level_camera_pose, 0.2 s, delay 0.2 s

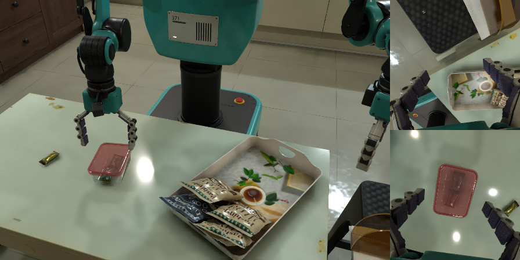R -229 592 727, -2 99 -14, -99 0 13, 116. L 385 506 600, -1 100 0, -58 0 -82, 110. Camera 680, 0 60 80, 100 0 0
R443648432498599486401500513116 L596626400499600500442500418110

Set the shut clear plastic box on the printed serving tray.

L596626400500600500442500418110
